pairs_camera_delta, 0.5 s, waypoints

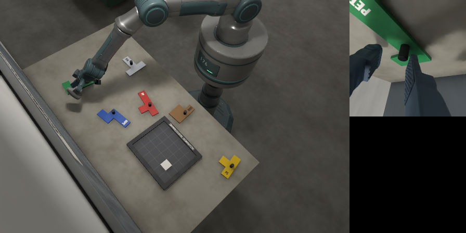R -520 -165 1231, -66 18 73, -29 84 -47, 40. Base. Camera 1103, 7 -45 -89

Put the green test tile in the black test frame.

position x=-8 y=+3 z=+11 rotation rx=+0.0 ry=-0.1 rz=+0.0 | base forward=+1 left=-1 turn_left=+0.0
